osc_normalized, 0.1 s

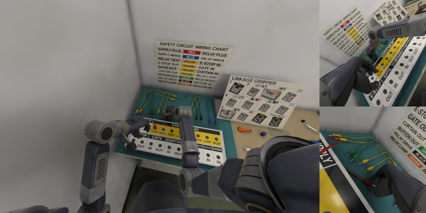R 539 -164 15, 1 8 -100, 100 4 1, 0, tips 15 36 124, 16 59 126, 6 44 71, -10 40 63, -21 39 57. L 369 15 181, 1 -14 -99, -65 75 -11, 24, tips 15 -27 124, 24 -66 125, 6 -66 125, -10 -40 66, -22 -39 59. Base. Head -11 52. Camera 106 -14 707, 61 -12 -78, -19 -98 0

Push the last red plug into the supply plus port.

[0.004, -0.001, 0.062, 0.035, 0.007, -0.003, 0.99, 0.000, 0.000, 0.000, 0.000, 0.000, 0.000, 0.000, 0.000, 0.000, 0.000, 0.000, 0.000, 0.000, 0.000, 0.000, 0.089, -0.077, 0.008, -0.064, 0.046, 0.089, 0.50, 0.000, 0.000, 0.000, 0.000, 0.000, 0.000, 0.000, 0.000, 0.000, 0.000, 0.000, 0.000, 0.000, 0.000, 0.000, 0.000, 0.000, 0.000, 0.000, 0.000]
